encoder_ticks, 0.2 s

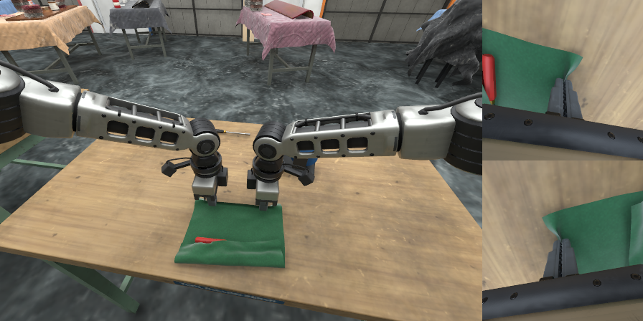R joints 88 17 -109 89 88 -70 -16, 441 -40 870, 0 0 -100, -100 3 0, 2. L joints 95 23 -119 92 94 -62 -25, 449 96 870, 0 0 -100, 100 -3 0, 2. Torso joints 441. Base. Camera 123 4 1320, 73 3 -68, 5 -100 0
3047,2244,807,3057,3054,1250,1864,2,3130,2314,690,3100,3117,1338,1764,2,441,0,0,2048

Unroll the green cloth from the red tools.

3045,2239,811,3035,3060,1246,1845,3,3127,2308,696,3079,3123,1332,1749,3,441,0,0,2048
